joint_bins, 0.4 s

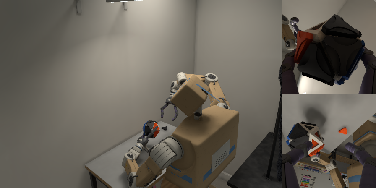R joints 123 47 -105 99 -67 42 -48, 393 -213 231, -5 52 -85, -94 -32 -14, 66, tips 0 -41 146, 0 41 147. L joints 32 6 -34 72 -41 28 -32, 446 -84 162, 20 -94 28, 80 -1 -60, 115, tips 0 66 148, 0 -66 148. Torso joints 467. Base. Camera -529 935 1020, 67 -64 -38, -71 -70 -5

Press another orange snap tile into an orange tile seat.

114 117 132 208 141 65 180 134 128 128 128 128 128 128 129 125 140 120 112 129 171 203 128 128 128 128 128 128 127 128 128 128
